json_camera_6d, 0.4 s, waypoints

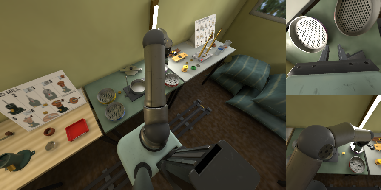R 180 -259 896, 0 55 84, 11 83 -54, 26. Camera 731, 0 -54 -84
{"arm": {"position": [0.180, -0.259, 0.896], "rotation": [0.993, -0.094, 0.064, 0.114, 0.832, -0.543], "gripper": 0.026}}

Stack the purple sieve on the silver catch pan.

{"arm": {"position": [0.197, -0.260, 0.939], "rotation": [0.997, -0.069, 0.046, 0.082, 0.839, -0.537], "gripper": 0.026}}
